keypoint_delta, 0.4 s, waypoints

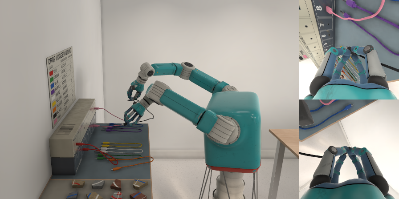R -109 496 1648, -47 86 17, -33 -35 88, 5, tips 0 -11 123, 3 0 118, 0 7 120, -20 0 125. L -120 574 1444, -69 67 -29, 17 53 83, 8, tips 0 15 121, 5 0 116, 0 -6 117, -17 0 122. Base. Camera 650, 0 29 96, 100 -2 0

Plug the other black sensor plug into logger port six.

R498495502499498505502501497t500513492i491500494m500487492r527500485 L490479512497494493500503506t500487493i493500495m500508495r523499486 B500500500
